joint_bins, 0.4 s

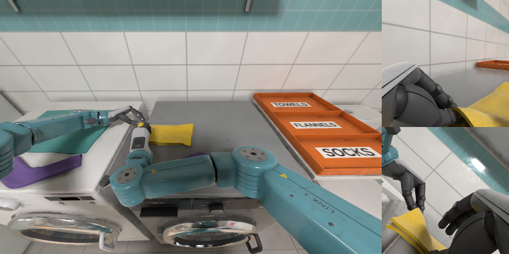R joints 83 -13 -94 88 -12 -96 91, 551 169 43, 69 7 -72, 72 7 69, 37, tips 14 21 125, 21 73 125, 4 73 126. L joints 100 39 -118 45 18 59 117, 676 226 27, -10 -80 -59, -83 39 -39, 0, tips 15 -40 125, 21 -51 126, 3 -49 125. Torso joints 181. Base. Head 0 40. Camera 210 0 393, 76 0 -65, 0 -100 0

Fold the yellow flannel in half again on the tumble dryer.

128 128 128 128 128 128 128 98 128 128 128 128 128 128 128 128 128 128 127 125 128 130 126 146 0 128 128 128 128 128 128 128 128 128 128 128 128 128 128 128
